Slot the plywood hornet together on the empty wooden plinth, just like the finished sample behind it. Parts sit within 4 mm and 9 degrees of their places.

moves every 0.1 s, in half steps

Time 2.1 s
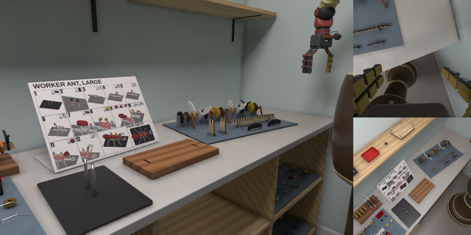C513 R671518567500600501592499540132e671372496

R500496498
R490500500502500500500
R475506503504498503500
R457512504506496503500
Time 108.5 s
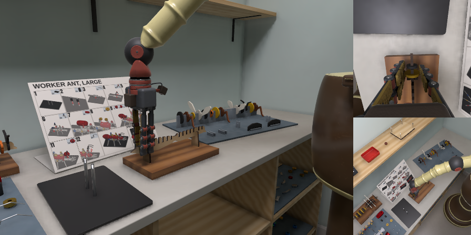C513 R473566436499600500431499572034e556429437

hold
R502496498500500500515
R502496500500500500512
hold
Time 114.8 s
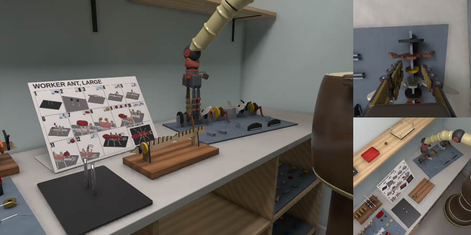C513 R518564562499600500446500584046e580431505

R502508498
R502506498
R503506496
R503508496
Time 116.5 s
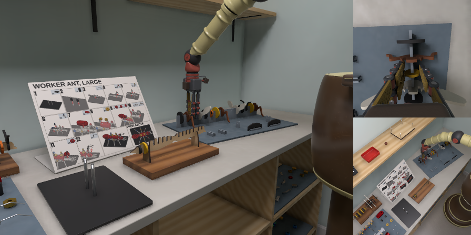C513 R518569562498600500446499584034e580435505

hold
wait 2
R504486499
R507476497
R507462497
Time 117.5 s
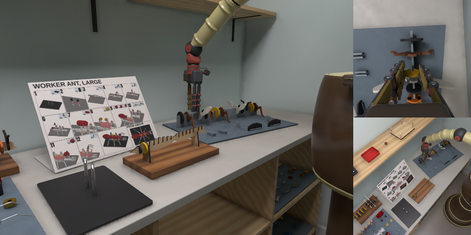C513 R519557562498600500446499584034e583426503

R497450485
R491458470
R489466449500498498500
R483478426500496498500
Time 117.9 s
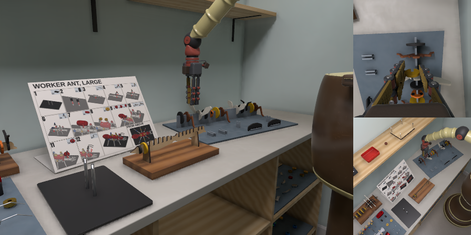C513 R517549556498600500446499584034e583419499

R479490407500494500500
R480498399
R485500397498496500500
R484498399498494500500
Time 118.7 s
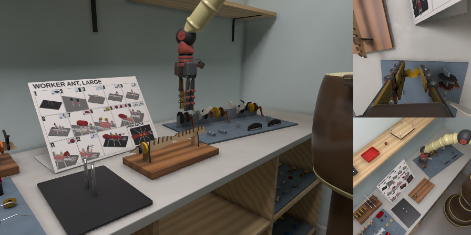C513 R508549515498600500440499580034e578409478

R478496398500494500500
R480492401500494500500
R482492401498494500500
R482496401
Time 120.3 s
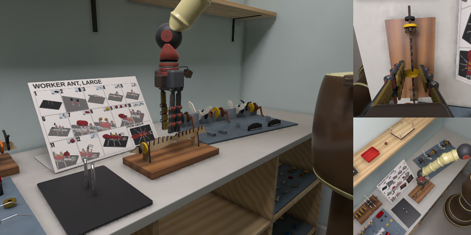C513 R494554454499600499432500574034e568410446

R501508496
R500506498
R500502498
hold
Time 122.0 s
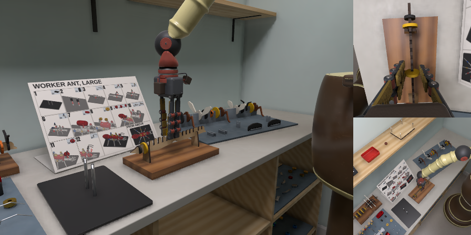C513 R493560454499600499432500573034e566414447

R502504498
R502504498
R502502498
R504502499
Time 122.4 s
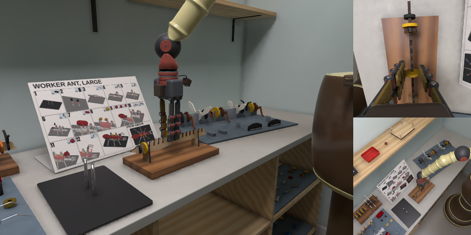C513 R493561454499600499432500573034e566415447

R504502499
R504504499
R502504498
R502504498
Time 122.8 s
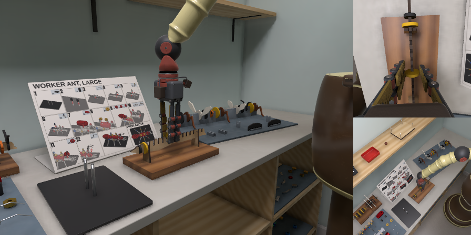C513 R493563454499600499432500573034e565416447

R504504499
R504504499
R504504499
R502504498
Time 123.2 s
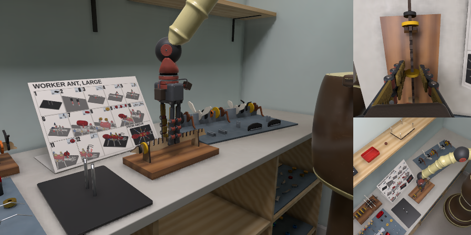C513 R493564454499600499432500573034e565417447

R502504498
R502504498
R502502498
R502500498
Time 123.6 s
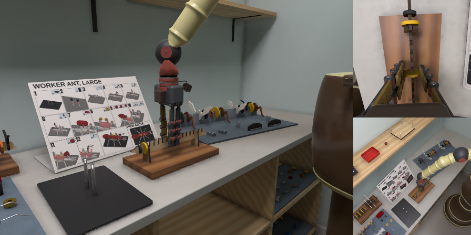C513 R493566454499600499432500573034e564418447

hold
hold
R502498500500500500514
R502498500500500500512
hold
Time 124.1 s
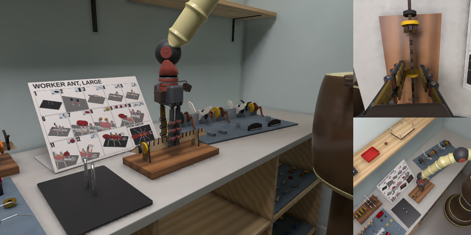C513 R493566454499600499432500573035e564418447

hold
hold
R504496499
hold
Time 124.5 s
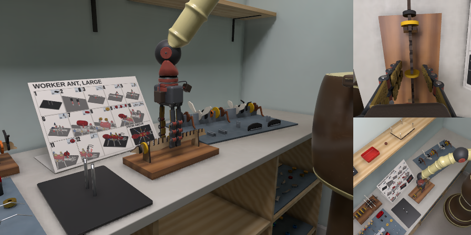C513 R493566454499600499432500573048e564419447

hold
hold
R502494500
hold
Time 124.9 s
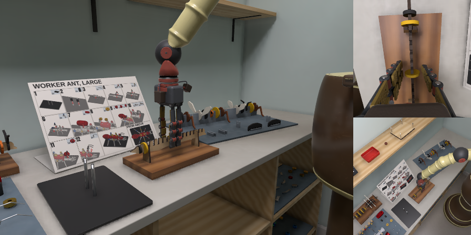C513 R493566454499600499432500573046e564418447

hold
R502496498
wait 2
R502482500
R504468501
R504452499
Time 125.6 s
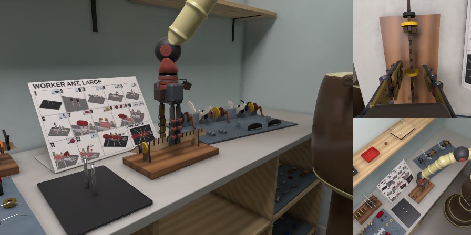C513 R493563454498600499432499573046e565416447

R507446497
R502434498
R504430501
R505428507
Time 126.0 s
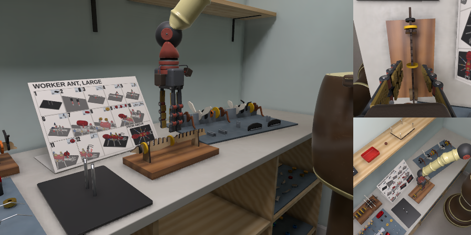C513 R493551454498600499432499573046e570408446

R507430516500500500514
R516442534
R529456554500502498500
R537478574500504498500
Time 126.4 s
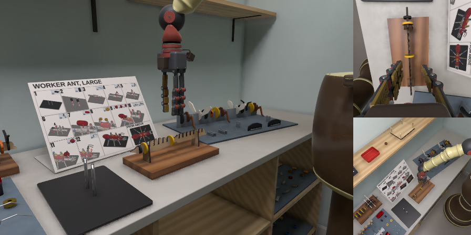C513 R496539461498600499432499573048e575400449

R538492589500504500500
R539502595500504500500
R539504597502504498500
R539504595502506498500
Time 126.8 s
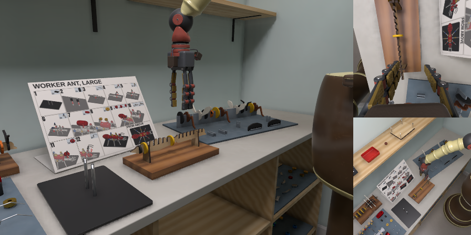C513 R504540480498600499434500575060e579399459

R540504593
R538502592502504500500
R537502594502504500500
R537502594502506500500
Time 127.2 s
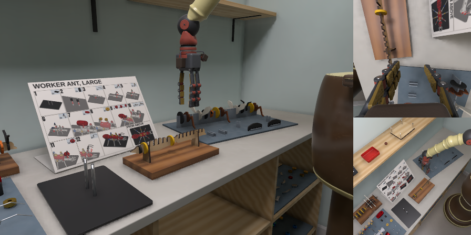C513 R511541500498600499437500577060e582400469

R539502595
R540502593502504500500
R538504591500506500500
R540506589
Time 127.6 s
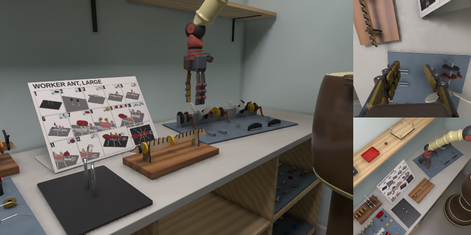C513 R519542520498600499439500580060e585402479

R542506591502504498500
R544506594502504498500
R543504598502506500500
R541504595502506500500
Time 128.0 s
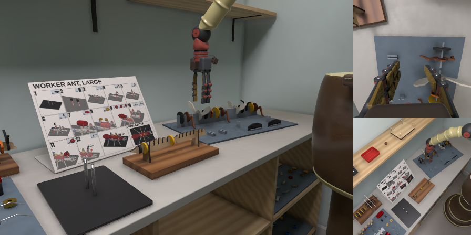C513 R527544539499600499442500581060e589405490

R540502593
R540502589502504500500
R542502589502506500500
R540504589
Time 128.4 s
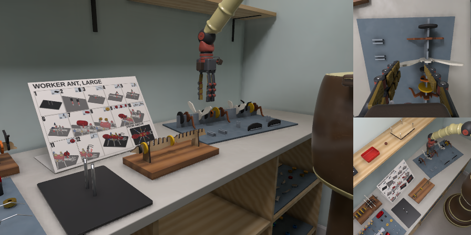C513 R535546559499600499445500583060e592410500

R535506584502504500500
R523510561
R514508535
R511512516
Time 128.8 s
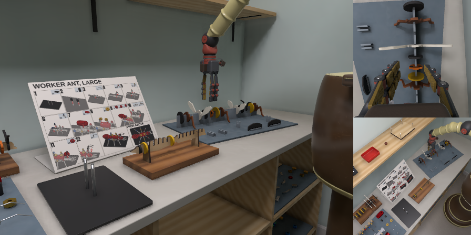C513 R540548572499600499446500584060e594415508

R510516512
R508518512
R506520511
R504520509
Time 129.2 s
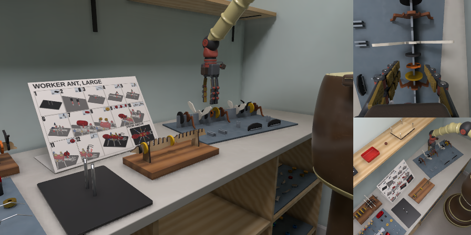C513 R541552575499600500446500584060e594419510

R505518505
R504512503
R506508501
R504504501
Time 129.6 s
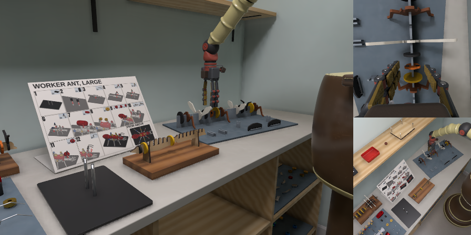C513 R541556576499600500446500584060e594421511

R504502501
hold
hold
hold
R502498498
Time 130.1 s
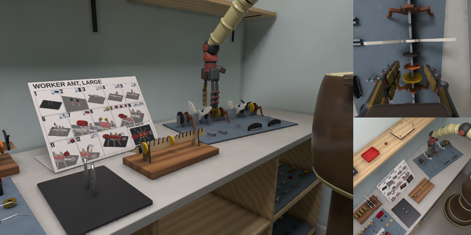C513 R541557577499600500446499584060e594422512

R504502499
R504504499
R504506499
R505508497
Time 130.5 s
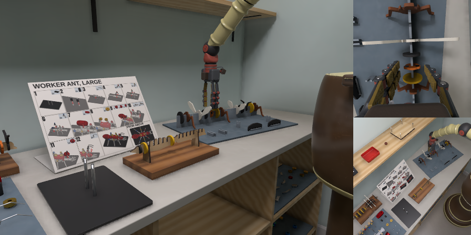C513 R542558577499600500446499584060e594423512

R505510497
R502508498
R502508498
R502508498
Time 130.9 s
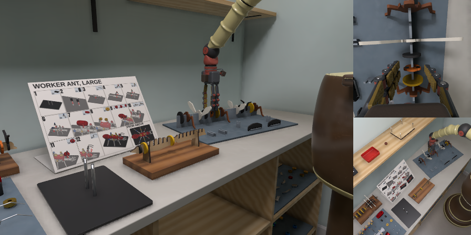C513 R542561577499600500446499584060e593425513

R502510498
R502508498
R504508499
R504508501
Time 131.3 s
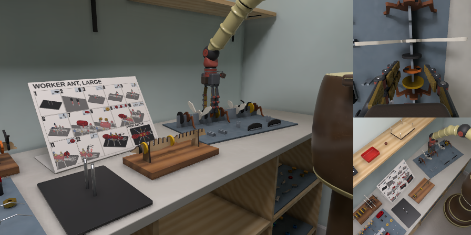C513 R542564576499600500446499584060e593426513

R502510500
R500508500
R500506498
R502504498
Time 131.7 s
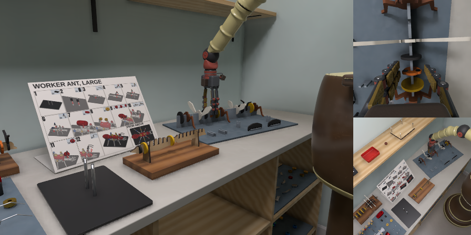C513 R542566577499600500446499584060e592428514

R504504499
R504502499
hold
hold
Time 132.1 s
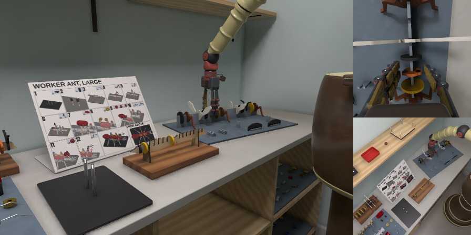C513 R542567577499600500446499584060e592429514

hold
R502496498500500500482
hold
hold
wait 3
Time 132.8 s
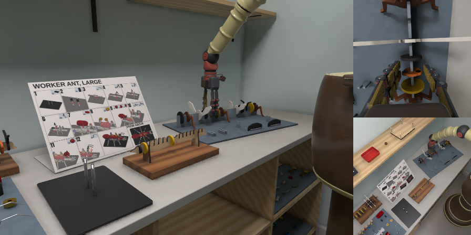C513 R542567577499600500446499584054e592429514

hold
hold
hold
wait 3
R504486499
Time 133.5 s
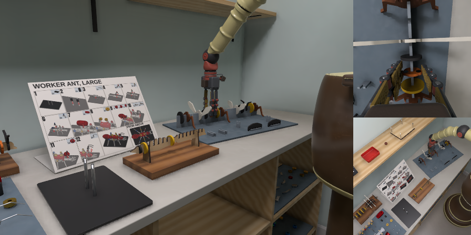C513 R542567577499600500446499584046e592429514

R504476499
R502464498
R502456498
R500448500
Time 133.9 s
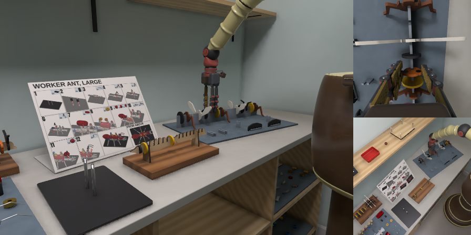C513 R542562577498600500446499584046e593425513

R502446498
R505446495
R510448490
R519454473
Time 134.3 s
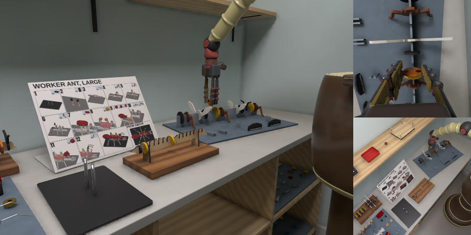C513 R542551576498600500446499584046e595417510

R531462455
R541478432
R546490419
R544500406
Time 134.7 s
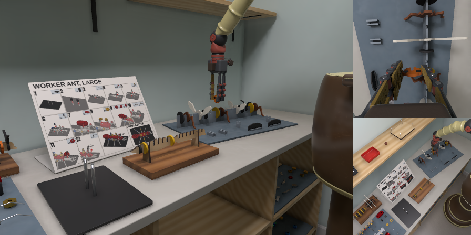C513 R550547564498600501447499584046e600406503

R535500401
R522500394498498498500
R508498392498496498500
R489496394498494500500
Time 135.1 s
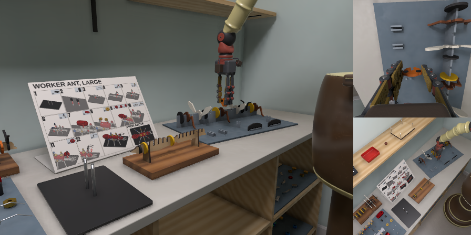C513 R554547542499600501445499584046e602398492

R472494399498494500500
R458496407498494500500
R451496412498492500500
R451496414498492502500
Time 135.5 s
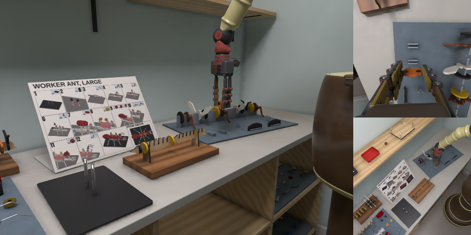C513 R546547523500600501441499581046e597396482

R451494414500494502500
R451494412500494502500
R449494411498492500500
R448496409498492500500
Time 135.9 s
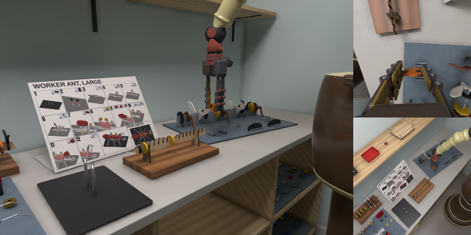C513 R535547504499600501438499578046e592395472

R448498409498492502500
R448498411498492502500
R451498415498494502500
R462502434500496502500
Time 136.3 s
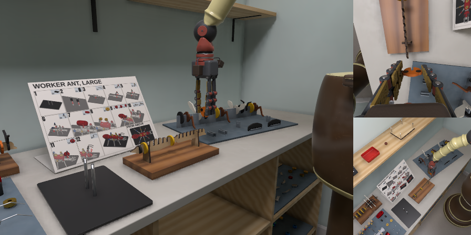C513 R524547486500600500434499575046e586396463

R474508456500496502500
R483512472
R488516479
R491516484
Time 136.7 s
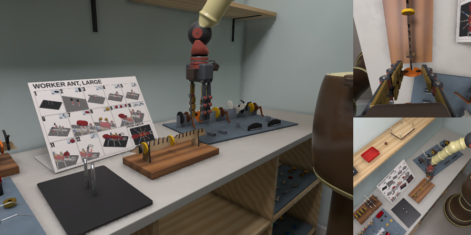C513 R519550479499600500432499574046e582398459

R494516489
R498514491
R499510494
R501506496
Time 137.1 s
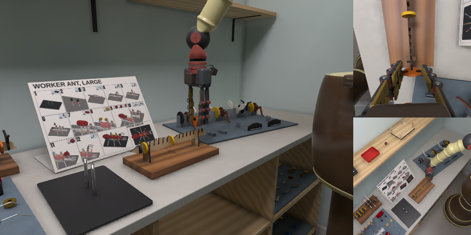C513 R518554477499600500432499574046e580401459

R501504496
hold
hold
hold
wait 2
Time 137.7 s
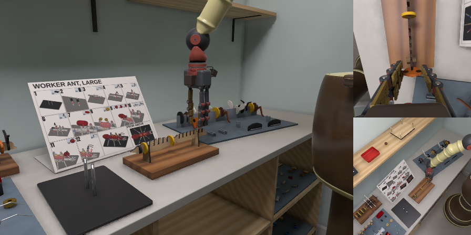C513 R518555477499600500432499574046e579402459

R502498498
R504500499
R505502497
R505502497
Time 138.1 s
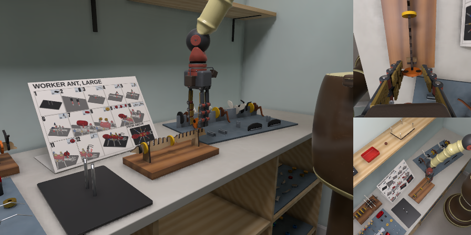C513 R518556477499600500432499574046e579402459

R502502498
R502504498
R502504498
R504504499
